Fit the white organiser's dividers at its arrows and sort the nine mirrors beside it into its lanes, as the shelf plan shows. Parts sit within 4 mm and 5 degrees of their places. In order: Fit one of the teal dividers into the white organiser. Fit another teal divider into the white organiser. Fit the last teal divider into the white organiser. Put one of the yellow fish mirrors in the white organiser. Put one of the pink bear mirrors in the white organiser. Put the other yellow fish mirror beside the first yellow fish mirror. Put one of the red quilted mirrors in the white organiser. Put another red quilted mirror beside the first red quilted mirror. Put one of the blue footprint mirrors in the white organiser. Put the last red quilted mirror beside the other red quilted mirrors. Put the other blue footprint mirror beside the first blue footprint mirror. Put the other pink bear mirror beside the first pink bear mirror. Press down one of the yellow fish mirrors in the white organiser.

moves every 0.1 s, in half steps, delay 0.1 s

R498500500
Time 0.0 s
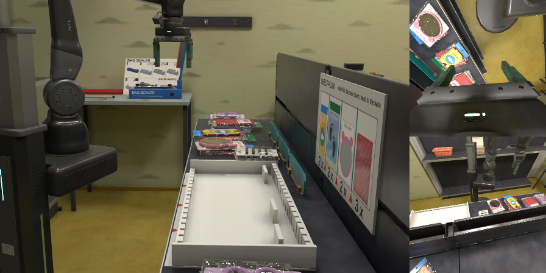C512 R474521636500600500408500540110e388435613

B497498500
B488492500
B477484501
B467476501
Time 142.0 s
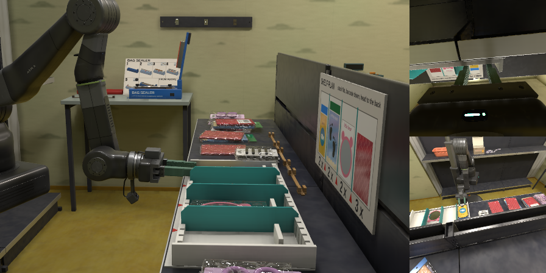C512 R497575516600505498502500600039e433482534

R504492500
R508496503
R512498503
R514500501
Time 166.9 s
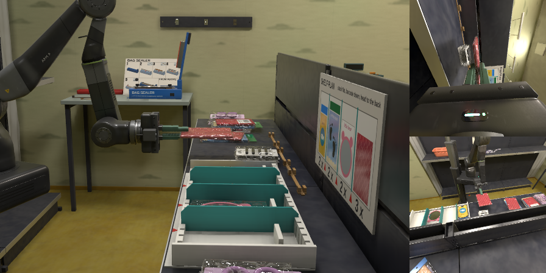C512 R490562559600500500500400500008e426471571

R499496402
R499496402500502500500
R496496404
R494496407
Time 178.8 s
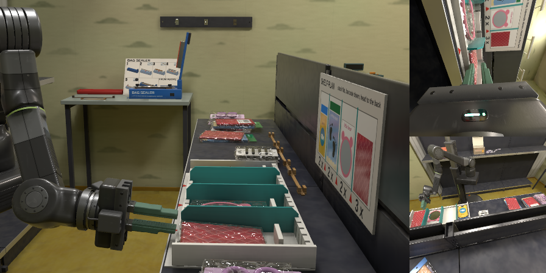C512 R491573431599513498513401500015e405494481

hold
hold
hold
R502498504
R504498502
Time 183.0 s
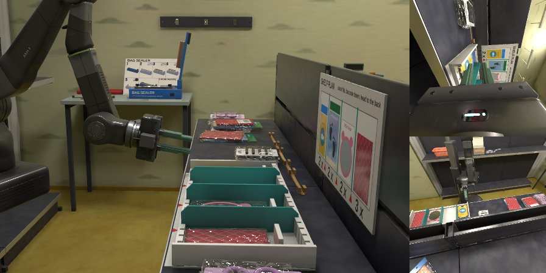C512 R494563533598518495518402499021e419463556

R515494603502502506500
R517498601501502508500
R521498600501502508500
R521498598501504508500
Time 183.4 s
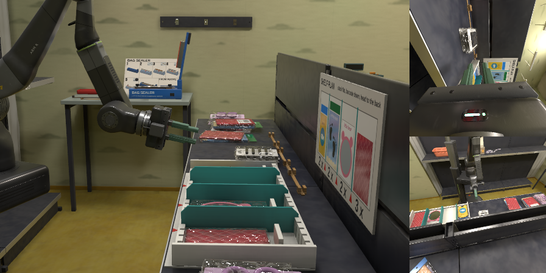C512 R498562555597523493523403498021e414460572

R521496598499504510500
R519494598501502510500
R518492595501502508500
R518494593501502508500
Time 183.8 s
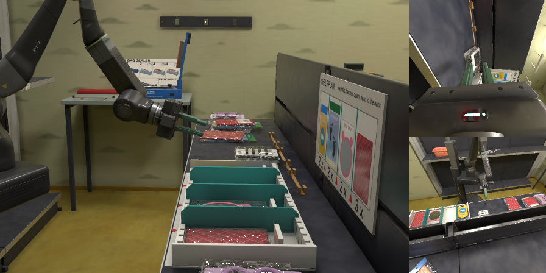C512 R503562576595529491529404496021e409458582

R520496596501502510500
R521496598501502510500
R523496602501502508500
R523498600501502508500
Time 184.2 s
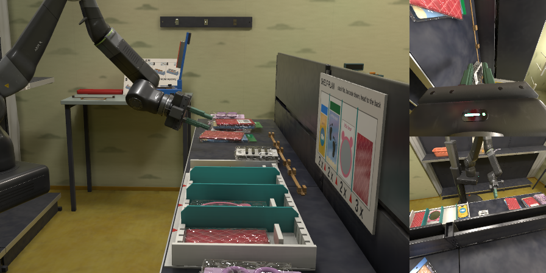C512 R507561598593535489535406495021e407459590

R526504596501502508500
R528510592501502508500
R530516588501504508500
R535520581501504508500
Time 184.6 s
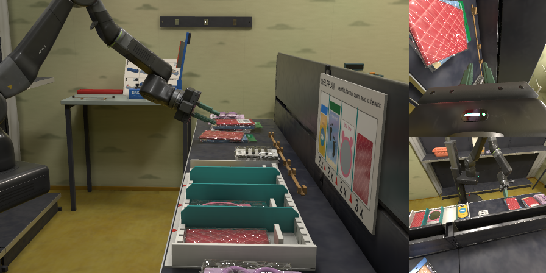C512 R514563619590541486540409494021e410465598

R533526568502502506500
R525526546502500504500
R512524523502500502500
R503518508
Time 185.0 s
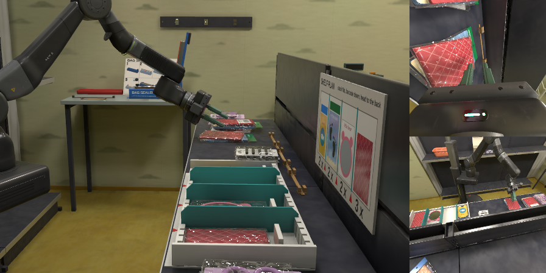C512 R520569632588545485544411492021e416473603

R498512502500500500500
R496504500
hold
hold
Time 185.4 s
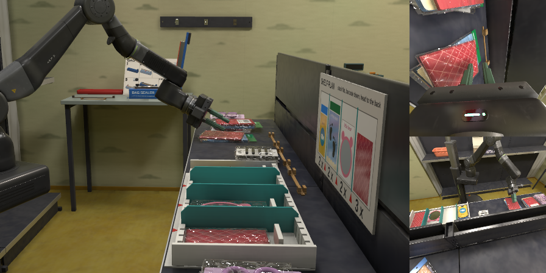C512 R520571633588545485545411492021e416474604

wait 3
R496498498
R496498496
R496498496
hold
hold
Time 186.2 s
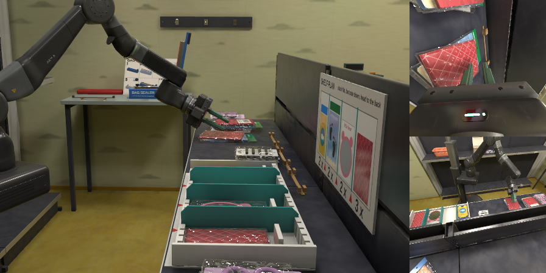C512 R520571632588545485545411492021e416474604

hold
R496498500
R494500498
R494502498
R494504498
R494504498
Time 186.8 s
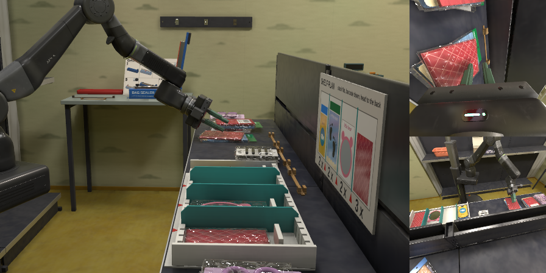C512 R520572632588545485545411492021e416474604

R496502498
R496502500
R494502500
R494502498
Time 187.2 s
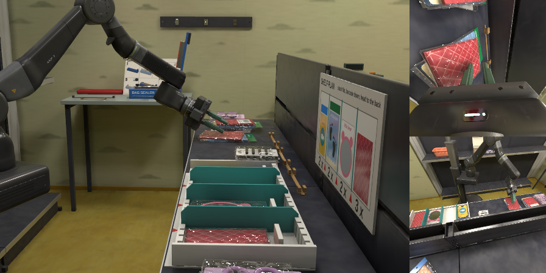C512 R519573632588545485545411492021e416475605

R494502498
hold
R496502500
hold
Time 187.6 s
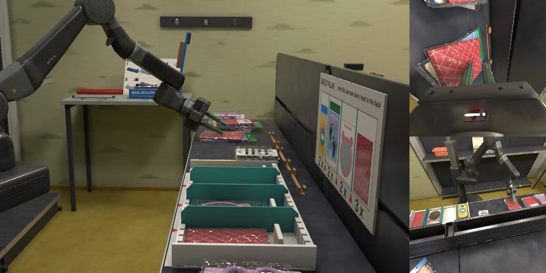C512 R518574632588545485545411492021e416475605

R498498500
hold
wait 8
R498500500
R494500500
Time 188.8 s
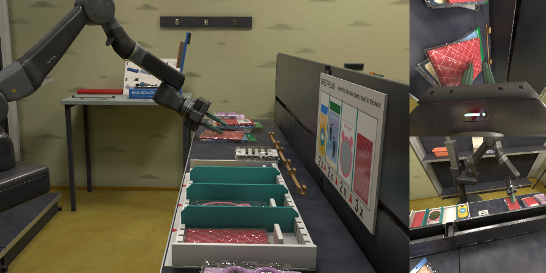C512 R519574632588545485545411492021e416475605

R488500501
R484500501
R482500501
R482500501
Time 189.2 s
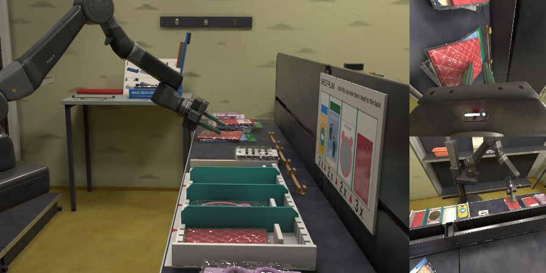C512 R516574632588545485544411492021e415474606

R480500501
R480500501
R480500501
R480500503
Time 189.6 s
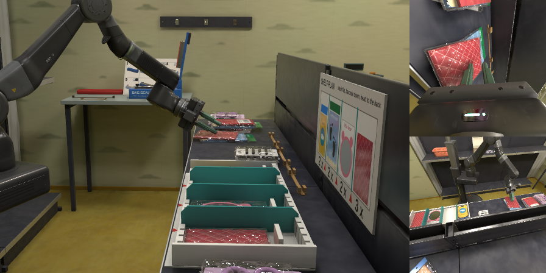C512 R513574633588545485544411492021e413473606

R480500503
R480500501
R482500501
R482500501
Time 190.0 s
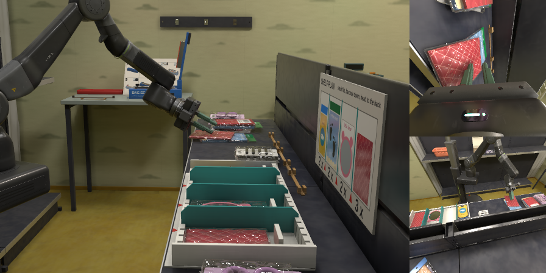C512 R509574633588545485544411492021e412472607

R480500501
R480500501
R484500501
R490500501
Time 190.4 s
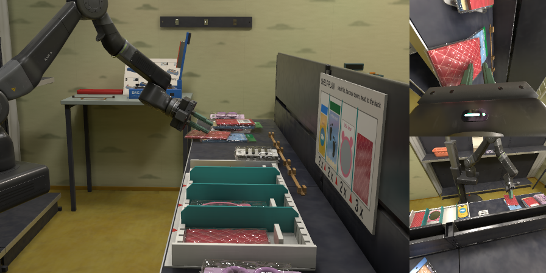C512 R506574634588545485544411492021e410471608

hold
hold
R496496498
R496492498
R488488501498500496500
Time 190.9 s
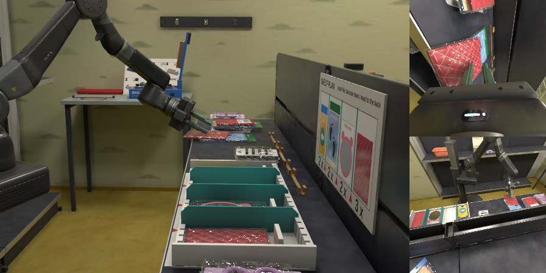C512 R505573634588545485545411492021e409470607

R476488504499500492500
R461492507497500486500
R453494509497500482500
R447498508497500480500
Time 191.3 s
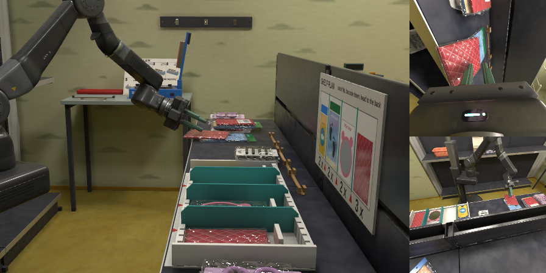C512 R498572635592537484536407494021e405470612

R443496508495500480500
R443496508495500480500
R445494508497500478500
R453500507496500476500
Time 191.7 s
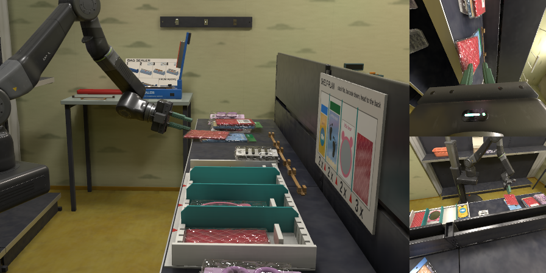C512 R486571637596522484521402496021e400473620

R464506506496500476500
R478516503496502474500
R492522499494502470500
R498528500494500468500
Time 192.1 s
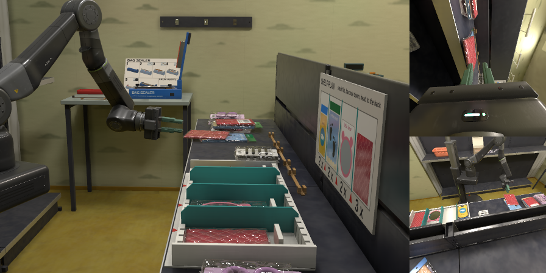C512 R481574638599502483502400500021e401483630

R498528500494500470500
R498520500496500476500
R496514498497500482500
R496506498499500490500
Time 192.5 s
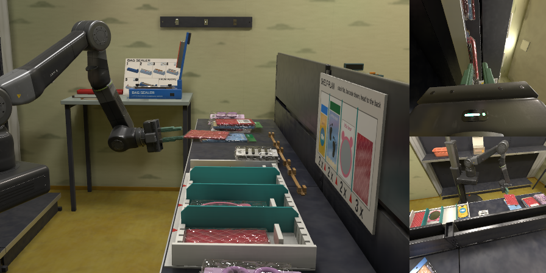C512 R481579638597483484483401503021e406497636

R498502498
hold
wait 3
R500498498500500502500
R502498498502500504500
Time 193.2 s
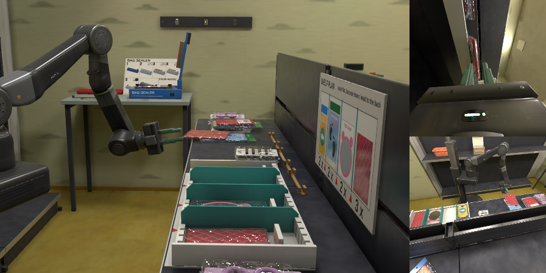C512 R481580638597482484482402503021e406498636

R504498496501500508500
R506496496501500512500
R506496496503500512500
R508498499503500512500
